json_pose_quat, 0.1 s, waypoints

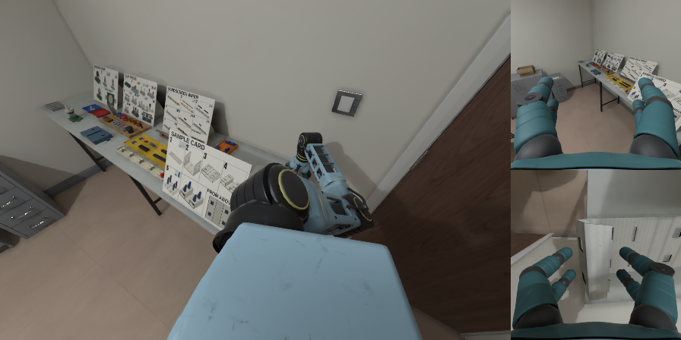R -18 -648 59, 11 -4 -99, 94 -31 12, 63, tips 19 -39 131, 19 40 131, -19 40 131, -19 -39 131. L 453 140 517, 62 -78 -7, -78 -62 -6, 112, tips 19 66 131, 19 -66 131, -19 -66 131, -19 66 131. Base. Head -80 44. Camera 65 -81 642, 13 -71 -70, -98 -18 0
{"right": {"position": [-0.018, -0.648, 0.059], "rotation": [0.050, 0.809, 0.585, 0.034], "gripper": 0.063, "thumb": [0.019, -0.039, 0.131], "index": [0.019, 0.040, 0.131], "middle": [-0.019, 0.040, 0.131], "ring": [-0.019, -0.039, 0.131]}, "left": {"position": [0.453, 0.140, 0.517], "rotation": [0.275, 0.650, -0.337, 0.623], "gripper": 0.112, "thumb": [0.019, 0.066, 0.131], "index": [0.019, -0.066, 0.131], "middle": [-0.019, -0.066, 0.131], "ring": [-0.019, 0.066, 0.131]}, "base": [0.000, 0.000, 0.000], "head": [-1.394, 0.769]}

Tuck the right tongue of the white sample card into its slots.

{"right": {"position": [-0.017, -0.649, 0.062], "rotation": [0.060, 0.808, 0.584, 0.041], "gripper": 0.061, "thumb": [0.019, -0.037, 0.131], "index": [0.019, 0.037, 0.131], "middle": [-0.019, 0.037, 0.131], "ring": [-0.019, -0.037, 0.131]}, "left": {"rotation": [0.274, 0.651, -0.333, 0.625]}, "head": [-1.381, 0.767]}
